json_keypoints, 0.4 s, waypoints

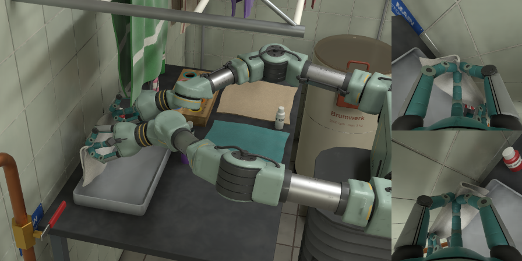R 827 -124 149, 91 -1 -41, -41 0 -91, 0, tips 0 -13 144, 5 4 141, -5 2 141. L 829 48 148, 91 0 -42, 42 0 91, 4, tips 0 13 144, 7 -3 142, -8 -3 142. Base. Camera 314 1123 1027, 18 -80 -57, -97 -23 3
{"right": {"points": [717.5, -122.5, 198.4, 831.2, -123.5, 158.5, 822.8, -123.5, 140.0], "thumb": [0.0, -12.8, 144.4], "index": [4.6, 4.2, 141.4], "middle": [-5.2, 1.9, 140.7]}, "left": {"points": [719.5, 48.4, 197.8, 833.6, 48.0, 158.7, 823.7, 48.0, 137.1], "thumb": [0.0, 12.9, 144.2], "index": [7.5, -3.1, 142.1], "middle": [-8.0, -3.1, 141.8]}, "base": [0.0, 0.0, 0.000]}

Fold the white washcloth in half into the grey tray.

{"right": {"points": [742.0, -123.6, 198.0, 861.0, -124.6, 172.2, 845.5, -124.4, 133.8], "thumb": [0.0, 12.2, 128.2], "index": [-18.2, -10.8, 120.4], "middle": [18.4, -10.3, 120.2]}, "left": {"points": [744.7, 48.0, 197.4, 863.5, 47.6, 171.0, 848.5, 47.5, 134.0], "thumb": [0.0, -11.2, 128.1], "index": [-18.0, 10.4, 119.3], "middle": [19.1, 10.8, 119.7]}, "base": [0.3, 0.4, 0.001]}
